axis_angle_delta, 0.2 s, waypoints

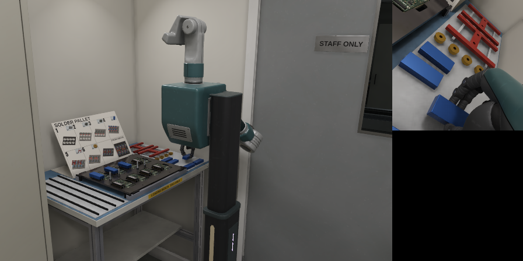R 398 -467 38, 0 0 -100, 100 4 0, 24, tips 15 26 124, 24 66 125, 7 66 126, -9 40 59, -21 40 54. Base. Camera -653 1017 669, 54 -80 -26, -83 -56 2

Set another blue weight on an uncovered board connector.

position: 2.6 3.7 1.0; rotation: 0.00 0.00 1.00 13.0; gripper: 1.0; thumb: 0.1 1.8 -0.5; index: -0.1 -0.9 -0.3; middle: -0.1 -1.0 -0.4; ring: -0.1 0.1 -0.2; little: 0.0 0.1 -0.2
base: 0.0 0.0 0.0
